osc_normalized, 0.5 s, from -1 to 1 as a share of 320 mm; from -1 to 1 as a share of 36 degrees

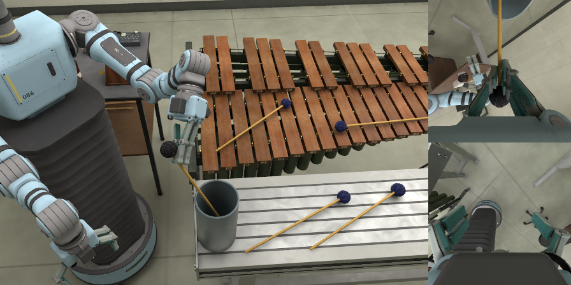R 553 -212 1087, 0 0 -100, 0 -100 0, 120. L 589 78 1263, 41 -70 -58, 90 22 37, 7. Camera 998 -255 1938, -43 48 -77, 75 66 0

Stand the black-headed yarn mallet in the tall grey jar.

[0.000, 0.000, 0.000, 0.000, 0.000, 0.000, -1.00, 0.013, 0.007, -0.085, 0.000, 0.000, 0.000, 1.00]
